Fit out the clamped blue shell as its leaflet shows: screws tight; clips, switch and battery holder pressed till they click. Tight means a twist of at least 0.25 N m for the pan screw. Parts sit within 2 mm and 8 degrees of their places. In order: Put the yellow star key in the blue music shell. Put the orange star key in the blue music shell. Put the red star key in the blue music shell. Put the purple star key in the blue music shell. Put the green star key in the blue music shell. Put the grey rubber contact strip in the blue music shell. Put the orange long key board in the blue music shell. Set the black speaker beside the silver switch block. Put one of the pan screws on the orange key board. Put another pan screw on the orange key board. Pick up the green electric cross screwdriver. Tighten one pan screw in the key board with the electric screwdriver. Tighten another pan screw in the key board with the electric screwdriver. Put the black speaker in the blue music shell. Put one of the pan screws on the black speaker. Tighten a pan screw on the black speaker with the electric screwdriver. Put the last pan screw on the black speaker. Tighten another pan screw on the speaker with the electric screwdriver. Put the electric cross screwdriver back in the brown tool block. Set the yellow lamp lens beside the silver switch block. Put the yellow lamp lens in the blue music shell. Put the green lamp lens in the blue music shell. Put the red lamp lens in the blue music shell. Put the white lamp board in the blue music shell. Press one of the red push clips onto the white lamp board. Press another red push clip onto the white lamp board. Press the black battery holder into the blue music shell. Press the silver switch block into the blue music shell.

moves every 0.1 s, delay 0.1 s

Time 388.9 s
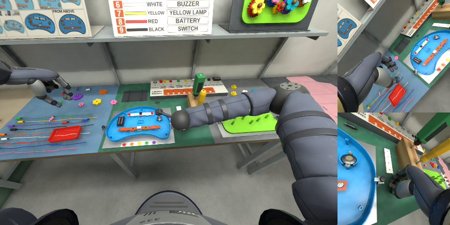C549 R518630334500600500544500590009t515536624i524560625m506560625r491540563l479539557e583558310 L408568320500600500475500403019t515470625i524436625m506436626r490460566l478461560e360551237 E500549

R500493500r500500497l500500498
R500490500m500497498r500500497l500501498e501492500
R500485500e502489500
R498476500e501485501
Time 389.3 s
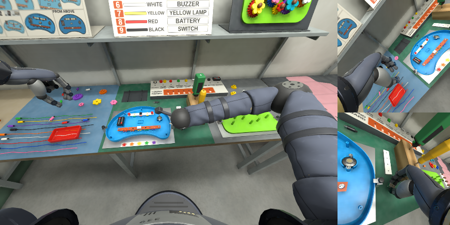C549 R517628334500600500544500590009t515535625i523559626m506559626r491540560l479540555e584557310 L408569320500600500475500403019t515470625i524436625m506436626r490460566l478461560e360552236 E500549

R493467500t500508498r499501499l500501498e497482501
R483463500e486480504
R473466500e476484507
R463477501500499500500r500501499e467490509
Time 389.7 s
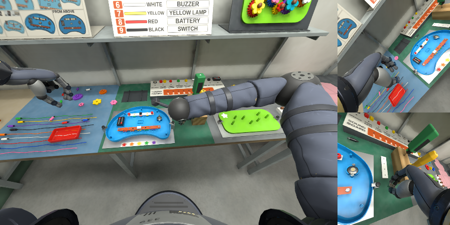C549 R514615334500600500544500590009t515535625i523559626m506560625r490541558l478541552e581549311 L408568320499600500475500403019t515470625i524436625m506436626r490460566l478461560e359551237 E500549

R457491500500497500500e461498509
R454503500500492500500e459501507
R452509502500487500500
R452511504500484500500
